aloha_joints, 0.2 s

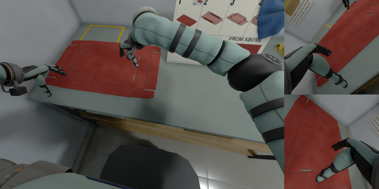R joints 94 17 -61 79 85 -76 44, 536 165 882, 0 1 -100, 53 85 1, 81, tips 13 -10 103, 18 89 104, 3 90 105. L joints -38 75 57 139 96 -76 53, 357 410 899, 0 0 -100, -100 0 0, 81, tips 13 10 103, 18 -89 104, 3 -89 105. Torso joints 148. Base. Head 12 48. Camera 197 19 1237, 44 14 -89, 20 -98 -5
[-0.664, 1.309, 0.995, 2.429, 1.674, -1.332, 0.919, 1.00, 0.013, 0.010, 0.103, 0.018, -0.089, 0.104, 0.003, -0.089, 0.105, 1.649, 0.297, -1.060, 1.376, 1.487, -1.332, 0.763, 1.00, 0.013, -0.010, 0.103, 0.018, 0.089, 0.104, 0.003, 0.090, 0.105, 0.148, 0.000, 0.000, 0.000, 0.207, 0.838]

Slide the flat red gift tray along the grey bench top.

[-0.664, 1.309, 0.994, 2.429, 1.674, -1.331, 0.919, 1.00, 0.013, 0.010, 0.103, 0.018, -0.089, 0.104, 0.003, -0.089, 0.105, 1.653, 0.177, -1.056, 1.172, 1.447, -1.242, 0.617, 1.00, 0.013, -0.010, 0.103, 0.018, 0.089, 0.104, 0.003, 0.089, 0.105, 0.148, 0.000, 0.000, 0.000, 0.204, 0.838]
